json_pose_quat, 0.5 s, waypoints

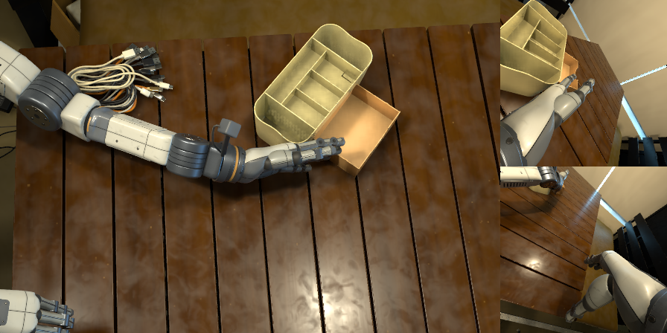R 550 -39 131, 0 0 -100, 79 62 0, 96, tips 15 -12 123, 21 106 124, 4 106 125, -13 107 122, -28 104 102. L 755 402 101, 99 0 -16, 6 -93 35, 49, tips 69 -87 87, 34 -146 93, 2 -156 99, -21 -149 92, -49 -124 82. Camera 879 44 1266, -19 26 -95, 76 65 2
{"right": {"position": [0.550, -0.039, 0.131], "rotation": [0.002, 0.438, 0.899, 0.000], "gripper": 0.096, "thumb": [0.015, -0.012, 0.123], "index": [0.021, 0.106, 0.124], "middle": [0.004, 0.106, 0.125], "ring": [-0.013, 0.107, 0.122], "little": [-0.028, 0.104, 0.102]}, "left": {"position": [0.755, 0.402, 0.101], "rotation": [0.116, 0.750, 0.139, 0.637], "gripper": 0.049, "thumb": [0.069, -0.087, 0.087], "index": [0.034, -0.146, 0.093], "middle": [0.002, -0.156, 0.099], "ring": [-0.021, -0.149, 0.092], "little": [-0.049, -0.124, 0.082]}}

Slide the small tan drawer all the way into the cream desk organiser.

{"left": {"position": [0.754, 0.402, 0.108], "rotation": [0.117, 0.750, 0.140, 0.636], "middle": [0.000, -0.161, 0.091], "ring": [-0.020, -0.150, 0.090]}}
